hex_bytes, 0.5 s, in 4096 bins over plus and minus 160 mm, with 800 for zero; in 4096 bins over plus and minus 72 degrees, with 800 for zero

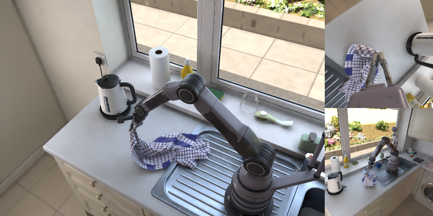R -217 1068 912, -39 90 18, -53 -38 75, 2. Camera 1272, -5 71 70, 100 7 0

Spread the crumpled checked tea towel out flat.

9CA848DAA7D18599F4F27
